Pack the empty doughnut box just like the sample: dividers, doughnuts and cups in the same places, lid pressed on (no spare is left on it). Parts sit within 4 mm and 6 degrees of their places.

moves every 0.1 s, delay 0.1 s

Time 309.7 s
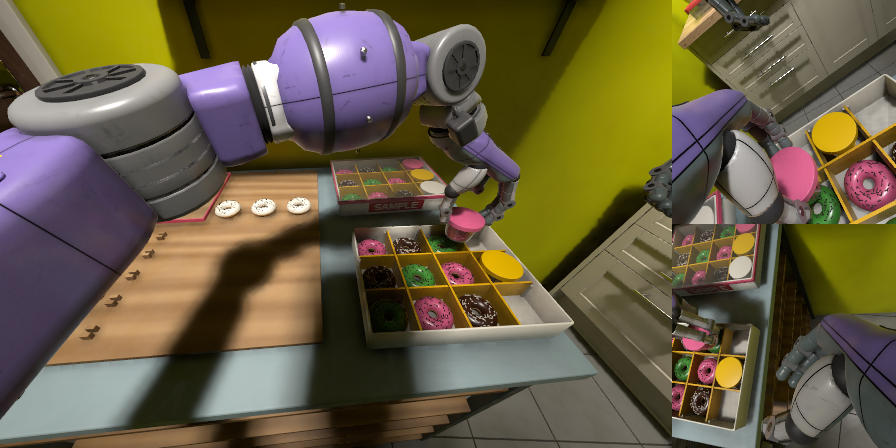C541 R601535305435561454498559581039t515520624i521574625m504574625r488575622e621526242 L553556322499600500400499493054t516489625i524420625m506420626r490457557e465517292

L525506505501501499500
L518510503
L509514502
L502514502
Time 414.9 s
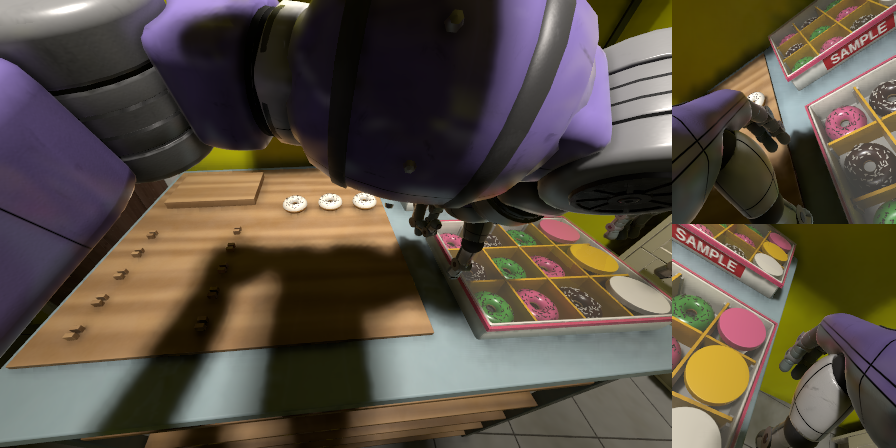C541 R615563310500600500504500600064t515507624i521586625m504586625r487587622e622522212 L532557307500600500518500402069t515495624i524411625m506411625r490460566e459504290

R503489500 L471490512500503500500t500503500i500497500m500497500
R504490500t500498500i500502500m500502500r500502500 L471493512500502500500
R504491500i500501500 L471494511500502500500t500502500m500498500
R503491500t500498500i500501500m500502500 L470494511499503500500t500502500i500498500m500498500e466498497
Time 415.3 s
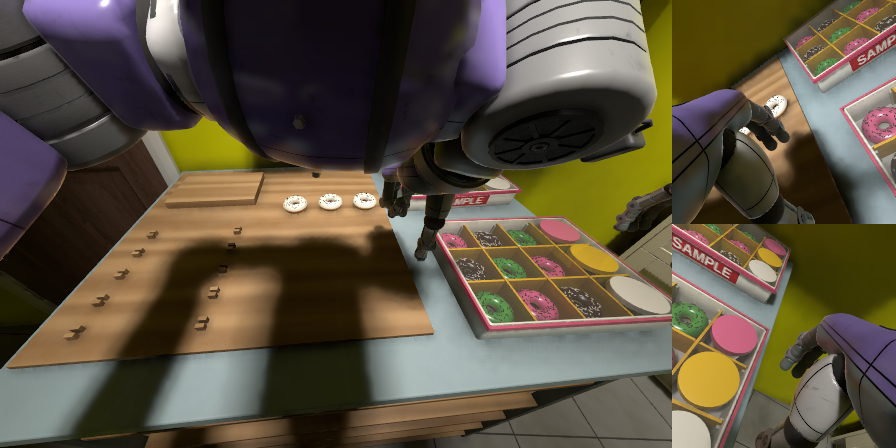C541 R617559310500600500504500600068t515506624i521588625m504588625r487589622e622521212 L519553311500600500514500401074t515498624i524409625m507408625r490460566e445504290

R503490500i500501500r500501500 L470495510499503500500
R503491499t500498500i500502500m500502500r500502500 L469495509500502500500t500502500i500498500m500498500
R504491499500501500500 L468494508501502500500
R504492498t500498500i500502500m500502500r500502500 L469495506500502500500t500502500i500499500
